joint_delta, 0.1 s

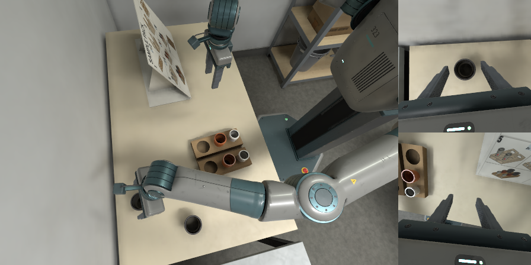R joints 96 27 -88 99 -85 94 -118, 608 -98 177, 0 0 -100, 16 -99 0, 62. L joints 83 21 -83 43 -111 68 -147, 914 294 77, 40 7 -91, 17 -99 0, 86. Torso joints 660. Camera 765 365 779, -12 -38 -92, -99 15 6

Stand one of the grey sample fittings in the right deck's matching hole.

L491499498497497489502500
